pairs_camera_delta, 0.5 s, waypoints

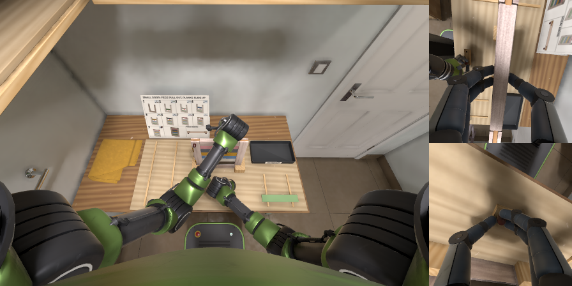R 56 285 973, -7 52 85, -87 39 -31, 8, tips 0 -15 145, 12 7 145, -12 13 147. L 25 -6 825, -20 48 85, 1 -87 50, 17, tips 0 18 144, 12 -16 146, -12 -16 146. Base. Head 0 60. Camera 1042, 0 -49 -87

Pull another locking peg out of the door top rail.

R: position x=-39 y=-93 z=-52 rotation rx=+25.3 ry=+2.0 rz=-22.7 grip=+12 thumb thumb_x=+0 thumb_y=-4 thumb_z=+1 index index_x=+0 index_y=+11 index_z=+1 middle middle_x=+0 middle_y=+7 middle_z=-1 | L: position x=+0 y=+0 z=+0 grip=-15 thumb thumb_x=+0 thumb_y=-11 thumb_z=-4 index index_x=+0 index_y=+9 index_z=-3 middle middle_x=+0 middle_y=+9 middle_z=-3 | base forward=+0 left=+0 turn_left=+0.0 | head pan=+0.1 tilt=+0.0
